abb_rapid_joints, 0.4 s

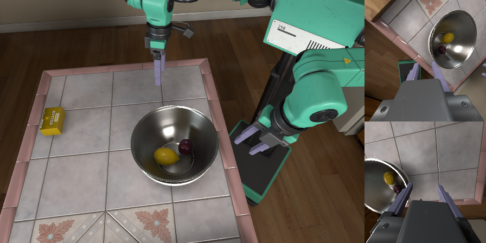R joints 66 69 -47 90 -99 103 -105, 456 -314 200, 11 3 -99, -85 -52 -11, 67. L joints 117 27 -109 85 124 -70 59, 534 38 231, 5 -32 -94, 12 -94 33, 34. Torso joints 854. Camera 868 93 750, -46 -35 -82, -62 79 1
T_ROB_R: MoveAbsJ [66.0,69.2,-47.1,90.2,-99.2,103.2,-105.3], vmax, fine, tool0;
T_ROB_R: g_MoveTo 66.8;
T_ROB_L: MoveAbsJ [117.4,27.4,-108.9,85.1,123.9,-70.1,58.6], vmax, fine, tool0;
T_ROB_L: g_MoveTo 34.0;
Set_torso [853.9];

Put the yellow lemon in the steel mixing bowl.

T_ROB_R: MoveAbsJ [66.0,69.2,-47.1,90.4,-99.2,103.2,-105.2], vmax, fine, tool0;
T_ROB_R: g_MoveTo 66.3;
T_ROB_L: MoveAbsJ [117.7,27.8,-108.7,85.2,124.2,-70.9,58.5], vmax, fine, tool0;
